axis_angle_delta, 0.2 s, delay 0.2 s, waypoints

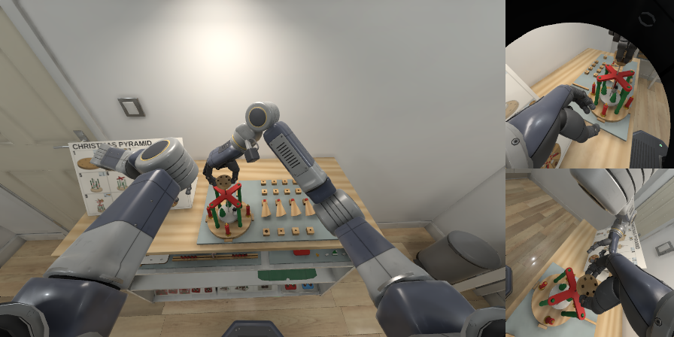R 484 93 238, 2 0 -100, -2 100 0, 41, tips 15 21 124, 24 76 125, 6 78 125, -10 42 56, -22 42 51. L 497 256 152, -43 -44 -79, -72 70 0, 28, tips 15 -25 125, 24 -69 125, 7 -68 126, -10 -40 66, -22 -39 60. Base. Camera 119 2 620, 74 0 -67, 1 -100 0

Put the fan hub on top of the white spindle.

right position: 0.1 0.1 -0.2; gripper: 2.6; thumb: 0.3 2.5 -0.7; index: -0.1 -1.3 -0.3; middle: 0.0 -1.4 -0.4; ring: 0.0 0.0 0.0; little: 0.1 -0.1 0.1
left position: 0.0 0.0 0.0; rotation: 0.56 -0.43 0.71 0.2; gripper: 2.8; thumb: -0.1 0.1 0.0; ring: 0.0 0.0 0.0; little: 0.0 0.0 -0.1
base: 0.0 0.0 0.0
